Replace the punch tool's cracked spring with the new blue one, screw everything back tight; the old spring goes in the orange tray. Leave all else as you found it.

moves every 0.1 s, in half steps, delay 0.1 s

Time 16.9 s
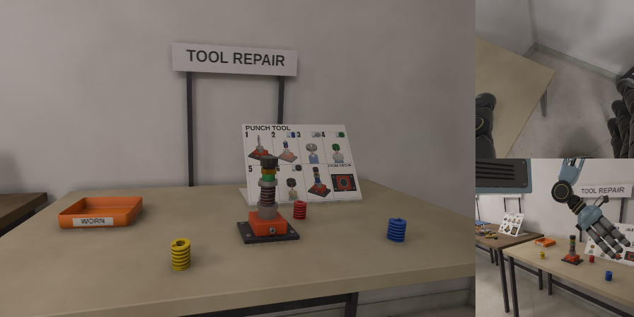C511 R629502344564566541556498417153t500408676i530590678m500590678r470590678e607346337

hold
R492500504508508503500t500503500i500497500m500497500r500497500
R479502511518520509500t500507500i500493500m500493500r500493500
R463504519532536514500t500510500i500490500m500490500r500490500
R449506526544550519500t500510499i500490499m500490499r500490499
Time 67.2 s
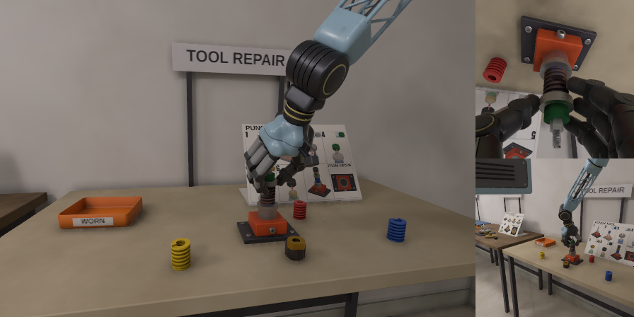C511 R521543399480586547406497466042t500468676i530526677m500533679r470526678e608395355

Rt500510496i500498499r500497498
Rt500512497i500496499m500489498r500496499
Rt500511497
hold
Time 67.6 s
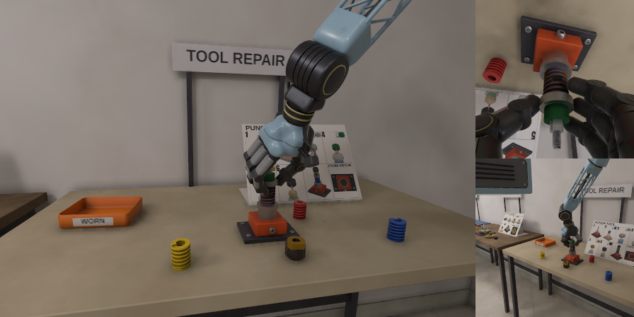C511 R521543399480586547406497466040t500470675i530523676m500533679r470522676e608395355

hold
R498492499
R500482497
R500472497
R498466499
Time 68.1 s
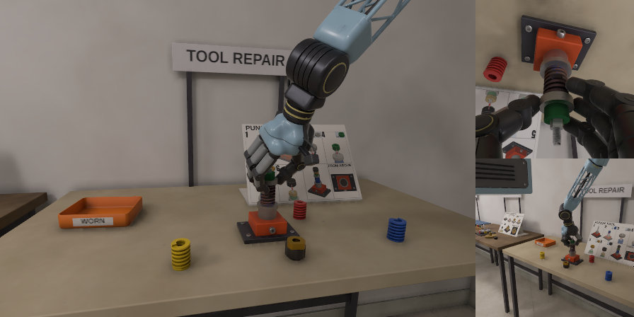C511 R521541399480586547406497466040t500470675i530523676m500533679r470522676e609392355

R498462499
R498462499
R498462499
R498464496
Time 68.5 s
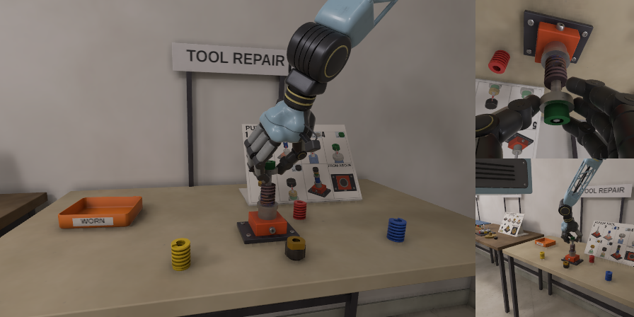C511 R521534399480586548406497466040t500470675i530523676m500533679r470522676e609385353

R498462499i500499500m500486496r500499500
R498460499
R503456492
R507460481
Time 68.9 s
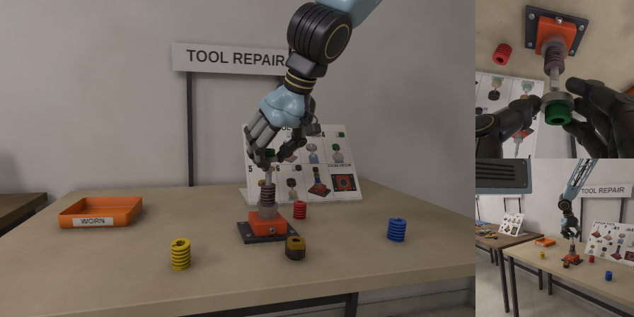C511 R520526398479586547406497466040t500471675i530522676m500534679r470522676e609377351

R517494462
R526538444
R529570439
R526580440
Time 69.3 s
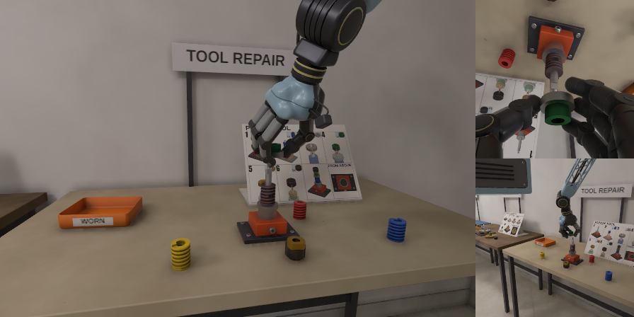C511 R525528389480586547406497466040t500471675i530522676m500534679r470521676e615382351

R525584438
R528582441
R524580446
R518576453
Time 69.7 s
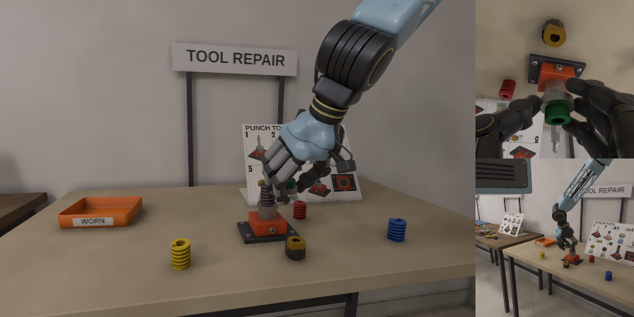C511 R530545377480586547406497466040t500471675i530522676m500534679r470521676e621401353

R512562469
R504546485
R502524494
hold
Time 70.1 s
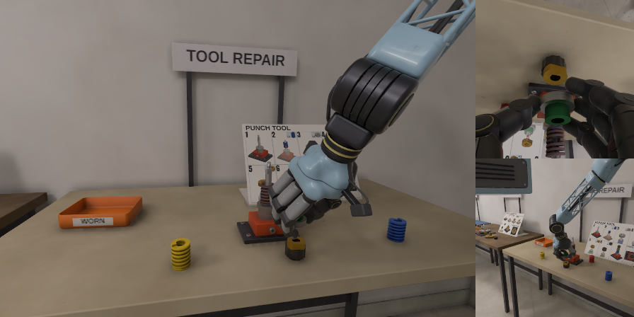C511 R532558371480586547406497466040t500471675i530522676m500534679r470521676e622412353

hold
hold
hold
R500512497
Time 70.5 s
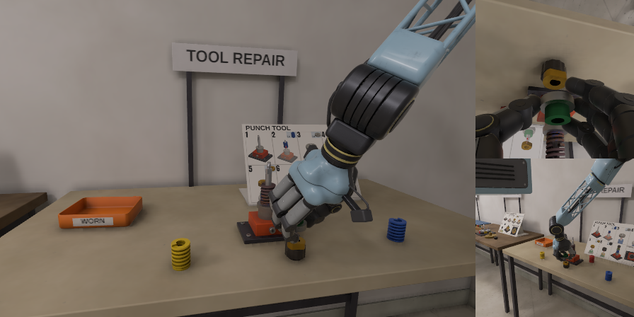C511 R532558371480586547406497466040t500471675i530522676m500534679r470521676e622412353

R501522496
R502524497
R503520500
R503520500
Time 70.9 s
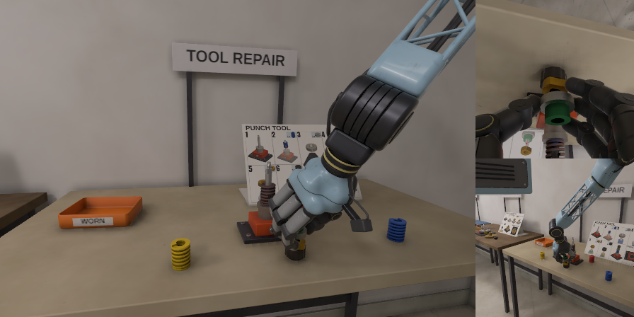C511 R532563371480586547406497466040t500471675i530522676m500534679r470521676e622417353

R501516498
R501510498
hold
R500500500
